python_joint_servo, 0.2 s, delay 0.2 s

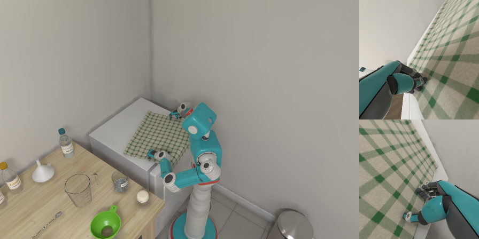R joints -24 37 80 77 60 -75 -40, 102 -527 11, 2 -1 -100, 87 -49 2, 42, tips 9 5 82, 14 57 83, 3 57 83, -8 57 81, -18 59 72. L joints 61 -4 -94 86 7 -47 62, 303 -196 10, 23 -29 -93, -58 73 -37, 0, tips 8 -33 81, 13 -33 83, 3 -33 82, -8 -28 80, -17 -30 72. Torso joints 357. Camera 400 939 1322, -17 -73 -66, -98 18 5
right.servo_j([-0.420, 0.644, 1.389, 1.346, 1.051, -1.312, -0.690])
right.gripper.move(0.042)
right.move_thumb(0.009, 0.005, 0.082)
right.move_index(0.014, 0.057, 0.083)
right.move_middle(0.003, 0.057, 0.083)
right.move_ring(-0.008, 0.057, 0.081)
right.move_little(-0.018, 0.059, 0.072)
left.servo_j([1.065, -0.062, -1.643, 1.506, 0.124, -0.818, 1.087])
left.gripper.move(0.000)
left.move_thumb(0.008, -0.033, 0.081)
left.move_index(0.013, -0.033, 0.083)
left.move_middle(0.003, -0.033, 0.082)
left.move_ring(-0.008, -0.028, 0.080)
left.move_little(-0.017, -0.030, 0.072)
torso.move(0.357)

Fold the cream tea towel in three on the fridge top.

right.servo_j([-0.419, 0.631, 1.390, 1.365, 1.035, -1.306, -0.664])
right.gripper.move(0.043)
right.move_thumb(0.011, 0.004, 0.082)
right.move_middle(0.003, 0.056, 0.083)
left.servo_j([1.104, -0.089, -1.629, 1.470, 0.217, -0.829, 1.054])
left.move_thumb(0.010, -0.032, 0.081)
left.move_index(0.013, -0.033, 0.082)
left.move_middle(0.003, -0.034, 0.083)
left.move_ring(-0.009, -0.034, 0.080)
left.move_little(-0.018, -0.034, 0.072)
